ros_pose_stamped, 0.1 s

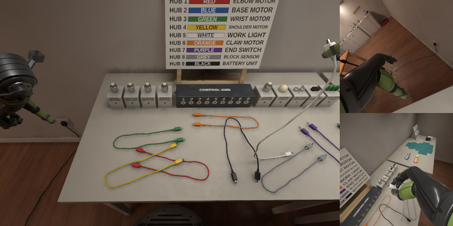R 367 -309 388, 58 11 -81, 18 -98 0, 5, tips 14 36 125, 24 57 126, 6 57 125, -10 43 56, -22 42 51. L 382 426 148, 3 0 -100, -1 -100 0, 96, tips 15 12 123, 23 -106 124, 6 -106 125, -10 -40 66, -21 -39 60. Base. Head 0 52. Camera 96 1 550, 62 0 -79, 0 -100 0
right_pose: {position: {x: 0.3675, y: -0.3092, z: 0.3879}, orientation: {x: -0.947, y: -0.085, z: -0.308, w: 0.030}}
right_gripper: {position: 0.0053}
right_thumb: {thumb_x: 0.0144, thumb_y: 0.0365, thumb_z: 0.1246}
right_index: {index_x: 0.0244, index_y: 0.0571, index_z: 0.1259}
right_middle: {middle_x: 0.0064, middle_y: 0.0566, middle_z: 0.1250}
right_ring: {ring_x: -0.0100, ring_y: 0.0429, ring_z: 0.0559}
right_little: {little_x: -0.0218, little_y: 0.0415, little_z: 0.0506}
left_pose: {position: {x: 0.3818, y: 0.4261, z: 0.1476}, orientation: {x: 1.000, y: -0.005, z: 0.016, w: 0.001}}
left_gripper: {position: 0.0960}
left_thumb: {thumb_x: 0.0151, thumb_y: 0.0123, thumb_z: 0.1230}
left_index: {index_x: 0.0233, index_y: -0.1056, index_z: 0.1243}
left_middle: {middle_x: 0.0060, middle_y: -0.1061, middle_z: 0.1253}
left_ring: {ring_x: -0.0098, ring_y: -0.0398, ring_z: 0.0661}
left_little: {little_x: -0.0215, little_y: -0.0390, little_z: 0.0599}
base: {forward: 0.0000, left: 0.0000, turn_left: 0.000}
head: {pan: 0.000, tilt: 0.906}

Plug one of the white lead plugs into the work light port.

right_pose: {position: {x: 0.3641, y: -0.3017, z: 0.4208}, orientation: {x: -0.912, y: -0.160, z: -0.371, w: 0.066}}
right_gripper: {position: 0.0000}
right_thumb: {thumb_x: 0.0179, thumb_y: 0.0658, thumb_z: 0.1117}
right_index: {index_x: 0.0206, index_y: 0.0414, index_z: 0.1198}
right_middle: {middle_x: 0.0053, middle_y: 0.0436, middle_z: 0.1183}
right_ring: {ring_x: -0.0101, ring_y: 0.0431, ring_z: 0.0558}
right_little: {little_x: -0.0214, little_y: 0.0415, little_z: 0.0506}
left_pose: {position: {x: 0.3818, y: 0.4260, z: 0.1475}, orientation: {x: 1.000, y: -0.005, z: 0.016, w: 0.000}}
left_thumb: {thumb_x: 0.0150, thumb_y: 0.0119, thumb_z: 0.1231}
left_index: {index_x: 0.0231, index_y: -0.1056, index_z: 0.1243}
left_ring: {ring_x: -0.0098, ring_y: -0.0399, ring_z: 0.0659}
left_little: {little_x: -0.0213, little_y: -0.0390, little_z: 0.0598}
